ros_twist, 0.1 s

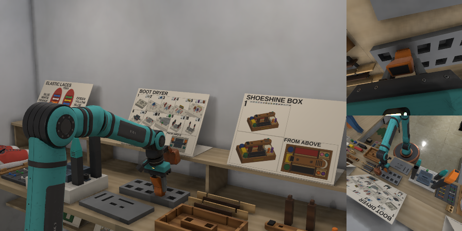R 686 -171 845, 19 -7 -98, 33 94 0, 39. Camera -790 -626 1461, 95 25 -19, 26 -97 0

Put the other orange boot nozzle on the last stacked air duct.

twist: {linear: {x: 0.003, y: 0.007, z: 0.085}, angular: {x: 0.00, y: 0.00, z: 0.00}}
gripper: {position: 0.029}
